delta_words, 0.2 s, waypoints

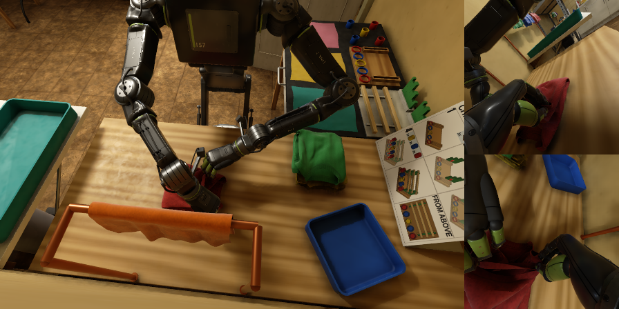R -91 750 256, -25 96 12, 87 28 -40, 0, tips 16 43 122, 20 58 125, 3 56 124, -13 52 122, -28 53 109. L -78 753 396, -36 92 -13, 87 39 31, 0, tips 17 -44 122, 24 -57 126, 4 -58 126, -12 -51 122, -28 -52 110. Base. Camera 812, 0 86 52, 100 0 0

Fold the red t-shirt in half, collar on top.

R right 2 down 2t503523488i500483493m501494497r500500500l500500500 L right 1 down 1 tipaway 0t502477489i496518492m501509496r500500500l500500500 B500500500
